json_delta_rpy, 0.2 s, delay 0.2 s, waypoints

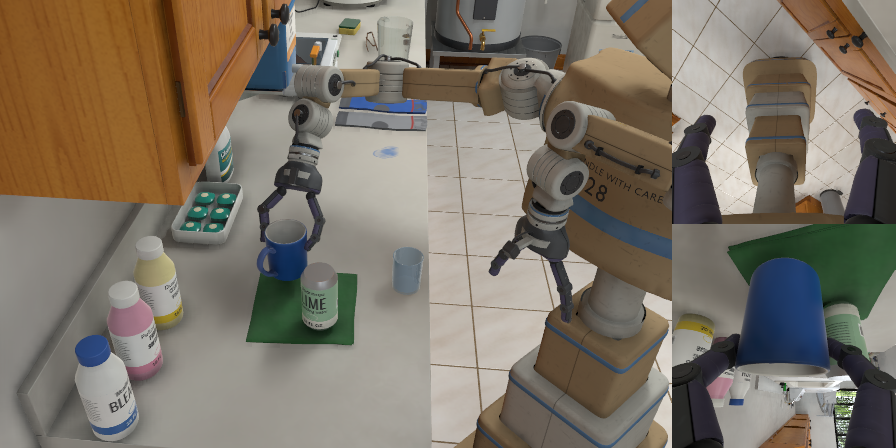R 506 -428 1029, 53 35 -77, -55 83 0, 71, tips 0 -45 146, 0 43 146. L 282 -36 1044, 0 0 -100, 0 -100 0, 126, tips 0 75 146, 0 -74 147. Camera 1045 391 1777, -51 -63 -59, -78 63 0

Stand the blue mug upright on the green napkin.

{"right": {"position": {"x": 17.8, "y": 18.8, "z": -7.4}, "rotation": {"roll": -0.2, "pitch": -0.1, "yaw": 3.9}, "grip": 0.45, "thumb": {"thumb_x": 0.0, "thumb_y": 19.9, "thumb_z": -2.2}, "index": {"index_x": 0.0, "index_y": -29.3, "index_z": -5.1}}, "left": {"position": {"x": 0.0, "y": 0.1, "z": -0.1}, "rotation": {"roll": -0.1, "pitch": 0.0, "yaw": 0.0}}}
